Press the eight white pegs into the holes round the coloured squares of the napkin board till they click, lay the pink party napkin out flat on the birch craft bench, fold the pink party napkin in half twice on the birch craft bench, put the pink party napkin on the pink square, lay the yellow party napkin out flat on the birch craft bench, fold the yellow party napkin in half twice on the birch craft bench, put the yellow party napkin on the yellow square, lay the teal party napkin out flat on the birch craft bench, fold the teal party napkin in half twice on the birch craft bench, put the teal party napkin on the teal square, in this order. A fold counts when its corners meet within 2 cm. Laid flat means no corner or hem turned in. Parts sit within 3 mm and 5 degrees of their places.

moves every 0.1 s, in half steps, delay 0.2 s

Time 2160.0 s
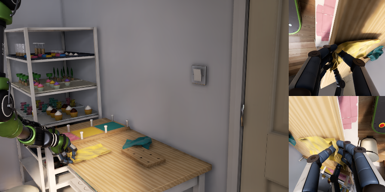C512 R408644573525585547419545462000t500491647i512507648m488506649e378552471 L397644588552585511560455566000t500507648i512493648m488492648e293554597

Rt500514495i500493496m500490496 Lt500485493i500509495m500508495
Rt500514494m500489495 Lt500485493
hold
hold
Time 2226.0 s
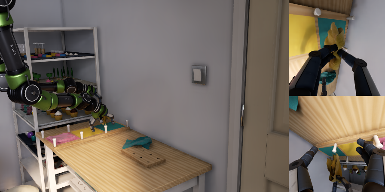C512 R438626643504585552405520475100t500441646i512558647m488558647e376554539 L427608686542585532567447552000t500509647i512494648m488493648e316555619

L523508507
L521510506
L517514505
L512520502
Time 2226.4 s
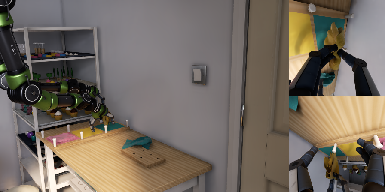C512 R438626643504585552405520475100t500441646i512558647m488558647e376554539 L431610688542585532567447552000t500509647i512494648m488493648e320553621

L502522498
R498498500 L493518493
L486516489
L478514486
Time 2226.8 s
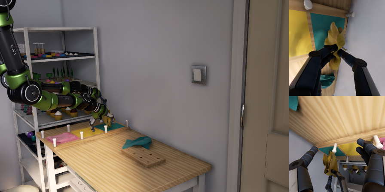C512 R438626643504585552405520475100t500441646i512558647m488558647e376554539 L433614688542585532567447552000t500509647i512494648m488493648e324552622

L477512483
L477510483
L477510483
L476510485
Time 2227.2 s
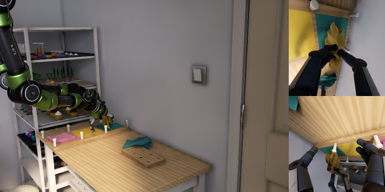C512 R438626643504585552405520475100t500441646i512558647m488558647e376554539 L430616686543585532567447552000t500509647i512494648m488493648e322553621

L476512485498500500500
L476512485
L478510486
L476512485500500502500
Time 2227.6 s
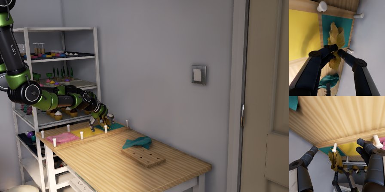C512 R438626643504585552405520475100t500441646i512558647m488558647e376554539 L427619683543585531567447552000t500509647i512494648m488493648e318554619

L477512483
L478512486500500502500
L478512486
L478514486498500502500
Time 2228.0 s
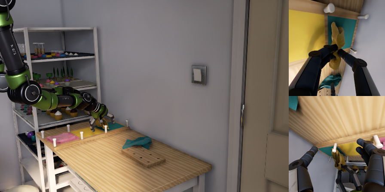C512 R438626643504585552405520475100t500441646i512558647m488558647e376554539 L423621681542585531567448552000t500509647i512494648m488493648e315555617

L478514486
L480512486
L478514486500500502500
L479514484
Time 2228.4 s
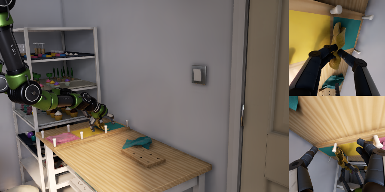C512 R438626643504585552405520475100t500441646i512558647m488558647e376554539 L420623679541586530568449553000t500509647i512494648m488493648e312555616

L479514484497500504500
L479512484
L478514486
L478514486500500502500
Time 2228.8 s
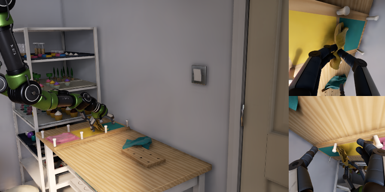C512 R438626643504585552405520475100t500441646i512558647m488558647e376554539 L416626676540587529569450553000t500509647i512494648m488493648e309556615

L480514486500500502500
L480514486497500504500
L480516488
L478516487
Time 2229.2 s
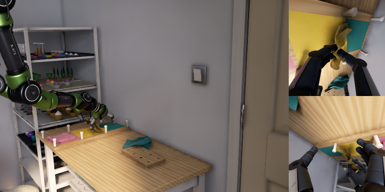C512 R438626643504585552405520475100t500441646i512558647m488558647e376554539 L413628674539587529569452553000t500509647i512494648m488493648e307556613

L478516487500500502500
L478514486498500502500
L478514486497500504500
L478516486
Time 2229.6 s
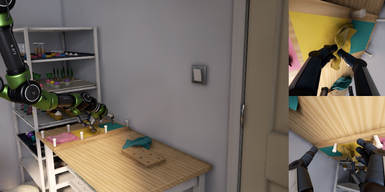C512 R438626643504585552405520475100t500441646i512558647m488558647e376554539 L410631672538588528570453554000t500509647i512494648m488493648e305557612

L478516486
L478514486497500504500
L480514486
L480514486
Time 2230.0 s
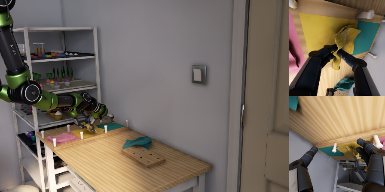C512 R438626643504585552405520475100t500441646i512558647m488558647e376554539 L406634670536589527571455555000t500509647i512494648m488493648e303557611

L480516486499500504500
L478516486497500504500
L480514486
L480514486497500504500
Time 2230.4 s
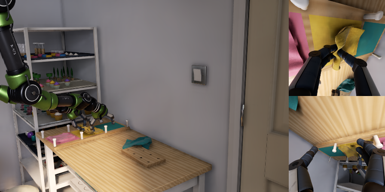C512 R438626643504585552405520475100t500441646i512558647m488558647e376554539 L403637668535590526571457555000t500509647i512494648m488493648e301557610

L484510487
L488510489
L491506492
hold
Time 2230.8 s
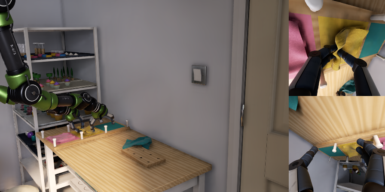C512 R438626643504585552405520475100t500441646i512558647m488558647e376554539 L400639666533591524572459556000t500509647i512494648m488493648e299557609

hold
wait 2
L496498497t500486493i500511494m500510495
L495498497t500498497i500499498m500499498
L491496494t500512499i500486499m500486499
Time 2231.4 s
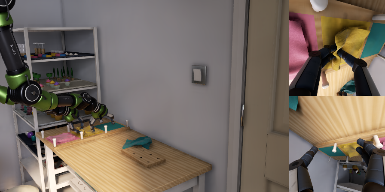C512 R438626643504585552405520475100t500441646i512558647m488558647e376554539 L399640665533591524572459556000t500509647i512494648m488493648e298557609

L489494492t500518499i500482499m500482499
L489494492t500518500i500482500m500483500
L489494492t500510500i500490500m500490500
L489496492m500496500
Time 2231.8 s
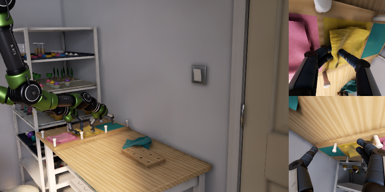C512 R438626643504585552405520475100t500441646i512558647m488558647e376554539 L398639664533591524572459556015t500517645i512485647m488484646e297557608

L489496492
L489496492
L489494492
L489494492
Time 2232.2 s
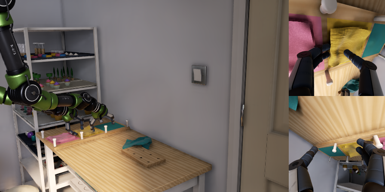C512 R438626643504585552405520475100t500441646i512558647m488558647e376554539 L397639663533591524572459556034t500526645i512475647m488475646e295557607

L489496492
L489498492
L491498494
hold
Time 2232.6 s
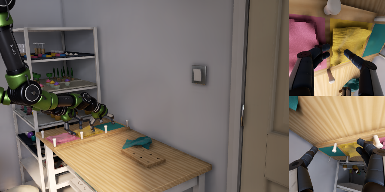C512 R438626643504585552405520475100t500441646i512558647m488558647e376554539 L395638662533591524572459556034t500526645i512475647m488475646e293557607

hold
hold
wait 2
L498488498t500509500i500491500m500492500
L498478498t500517500i500483500m500483500
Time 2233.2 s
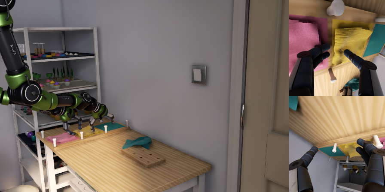C512 R438626643504585552405520475100t500441646i512558647m488558647e376554539 L394638662533591524572459556034t500526645i512475647m488475646e292557606

L503466496t500524500i500476500m500476500
L506458499t500521500i500479500m500479500
L516458499495496503500m500486500
L526462501493492507500
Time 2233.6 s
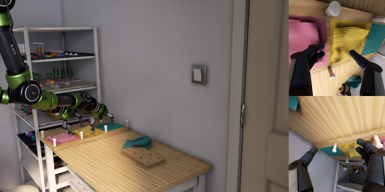C512 R438626643504585552405520475100t500441646i512558647m488558647e376554539 L394634661533591524572459556071t500545646i512457647m488457647e291557606

L536468501490490510500t500502500
L542472502487490512500
L545474501487490512500
L542476502487488512500
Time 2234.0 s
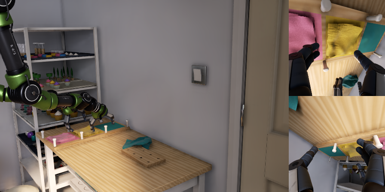C512 R438626643504585552405520475100t500441646i512558647m488558647e376554539 L399628662528593522571464561089t500554646i512448647m488447647e293557607

L542476502488488510500
L540476502488488510500
L536480503490490508500
L528484502490492508500
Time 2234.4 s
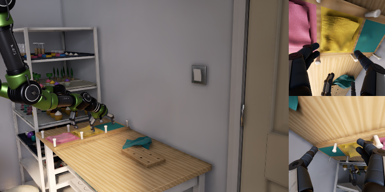C512 R438626643504585552405520475100t500441646i512558647m488558647e376554539 L406625663521596516569473568090t500554646i512448647m488447647e302557610

hold
L506494499
hold
hold
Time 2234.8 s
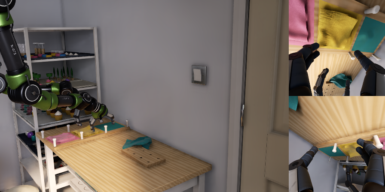C512 R438626643504585552405520475100t500441646i512558647m488558647e376554539 L411622663517598512567480572090t500554646i512448647m488447647e309556613

hold
L502500500t500492500i500507500m500508500
L506502501497498504500t500488500i500511500m500511500
L509504504495498505500t500489500i500511500m500511500
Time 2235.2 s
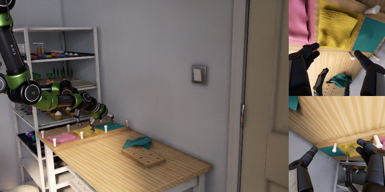C512 R438626643504585552405520475100t500441646i512558647m488558647e376554539 L411622663516598512567480572089t500554646i512448647m488447647e310556613

L511504504495496507500t500488500i500511500m500511500
L511504504495496507500t500488500i500512500m500512500
L511506504495496507500t500488500i500512500m500512500
L511506506495496507500t500498500i500502500m500502500
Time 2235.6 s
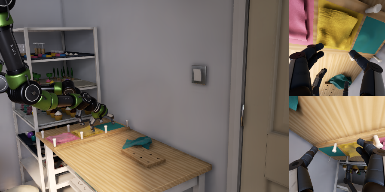C512 R438626643504585552405520475100t500441646i512558647m488558647e376554539 L412623664513599510566484573063t500540646i512460647m488460647e313555615

L511506506495496507500t500487497i500510498m500510498
L511506506495496507500t500495499i500504499m500504499
L511506504495496507500t500483495i500514497m500514497
L509506504495496507500t500501501i500500501m500500501
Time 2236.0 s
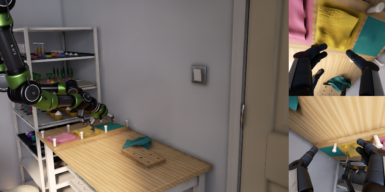C512 R438626643504585552405520475100t500441646i512558647m488558647e376554539 L414625665509599507565489575042t500529645i512470646m488470646e318554616

L509504504495496507500t500504502m500499501
L509504506493496507500
L511504506493496507500
L509506506495496507500
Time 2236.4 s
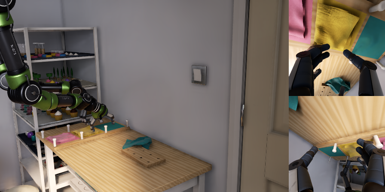C512 R438626643504585552405520475100t500441646i512558647m488558647e376554539 L416626666505600503564494577036t500526645i512473647m488473646e323553619

L509506506495498507500t500501500
L509506506495498505500
L509506504495498505500
L505510503
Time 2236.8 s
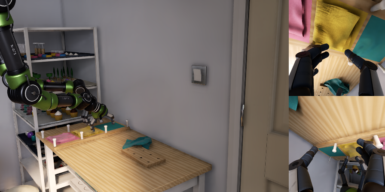C512 R438626643504585552405520475100t500441646i512558647m488558647e376554539 L418627667501600500562500578039t500529646i512472647m488473647e328551621

L505510503497498504500
L505512503
L505510503
L505510503
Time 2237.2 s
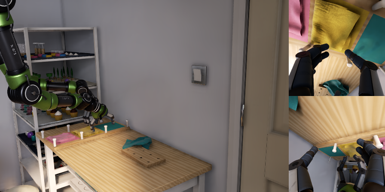C512 R438626643504585552405520475100t500441646i512558647m488558647e376554539 L419629667498600497561503579040t500529646i512472647m488473647e332549623

L504512503
L502512502
L502512502
L502512502
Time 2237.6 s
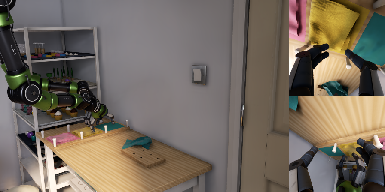C512 R438626643504585552405520475100t500441646i512558647m488558647e376554539 L420631668498600497561504579040t500529646i512472647m488473647e334548624

L502514502
L504514501
L504512501
L502508500
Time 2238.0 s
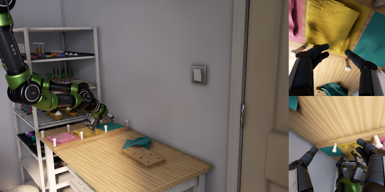C512 R438626643504585552405520475100t500441646i512558647m488558647e376554539 L421634669498600497561504579040t500529646i512472647m488473647e336547625

hold
hold
hold
hold
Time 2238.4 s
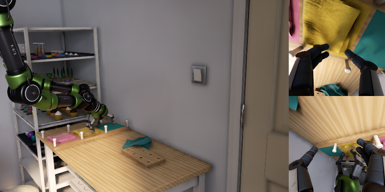C512 R438626643504585552405520475100t500441646i512558647m488558647e376554539 L421635669498600497561504579040t500529646i512472647m488473647e337546625

hold
L500502498
L500506498498498502500
L501508496
L499510496
L499510496
L498508498
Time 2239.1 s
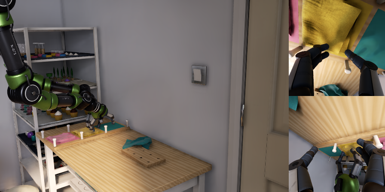C512 R438626643504585552405520475100t500441646i512558647m488558647e376554539 L421636669497600496561505579040t500529646i512472647m488473647e339546626

L498508498
L500508498
L498510498500500502500
L498510498498500502500
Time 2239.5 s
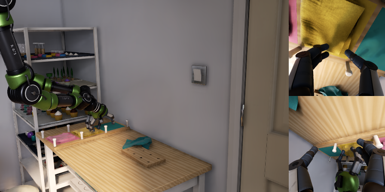C512 R438626643504585552405520475100t500441646i512558647m488558647e376554539 L421638669497600496560505580040t500529646i512472647m488473647e340545626

L498510498
L498508500
L500504500
hold
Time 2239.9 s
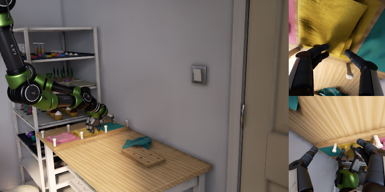C512 R438626643504585552405520475100t500441646i512558647m488558647e376554539 L422640668496600495560506579040t500529646i512472647m488473647e342544627

hold
hold
L498500500500502500500t500497500i500504500m500503500
L498500500500504500500t500493498i500506499m500505499
L498502500500506502500t500480493i500516495m500515496
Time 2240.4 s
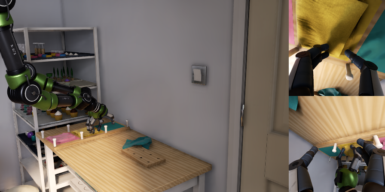C512 R438626643504585552405520475100t500441646i512558647m488558647e376554539 L422641668497600495560506579039t500529646i512472647m488473647e342543627

L498500500500508502500t500469486i500525491m500524491
L500498502500508500500t500472487i500523491m500523491
L500498502500508500500t500486495i500513496m500514496
L498498502500508500500t500499503i500504501m500504501
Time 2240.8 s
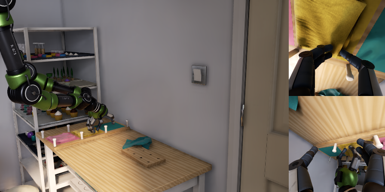C512 R438626643504585552405520475100t500441646i512558647m488558647e376554539 L422641669496600495563507578008t500511640i512486643m488485643e343543628

L498498502500510500500t500504505i500500503m500499503
L498498502500510500500t500506505i500499502m500498502
L498498502500508500500t500506505i500499502m500498502
L500498502500508500500t500505504i500498502m500498502
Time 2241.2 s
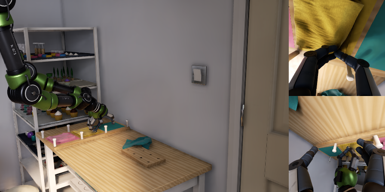C512 R438626643504585552405520475100t500441646i512558647m488558647e376554539 L422641669495600495567507574000t500503639i512492643m488492643e343543628

L500498502500508500500t500504503m500498502
L500498502500508500500
L498500502500506500500
hold
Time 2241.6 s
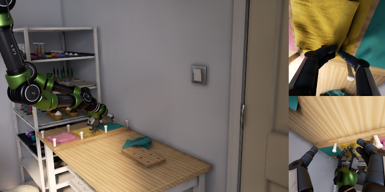C512 R438626643504585552405520475100t500441646i512558647m488558647e376554539 L422641670495600495570507571002t500509644i512490645m488490645e343543629

Lt500502501i500499501
Lm500499501
hold
hold
Lt500499500i500502500m500502500
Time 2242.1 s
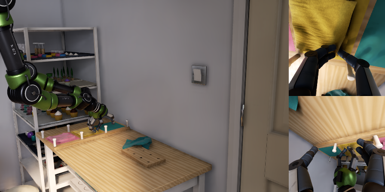C512 R438626643504585552405520475100t500441646i512558647m488558647e376554539 L422641670495600495572507569003t500510644i512490646m488490646e343543629

Lt500497499i500504499m500503499
Lt500497499m500504499
Lt500497499
Li500502499
Li500502499
Lt500498500m500502500
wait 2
Lt500498499i500502499
Lm500502499
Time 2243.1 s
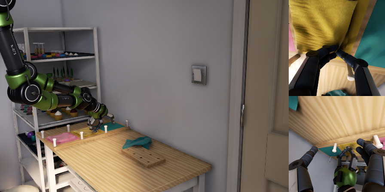C512 R438626643504585552405520475100t500441646i512558647m488558647e376554539 L422641670495600495572507569000t500506643i512494645m488494645e343543629

hold
Li500502500
hold
L498498500
L498496500
L500494498
L500492498
L500492500i500502499
L500492500
L500490502
L500490500
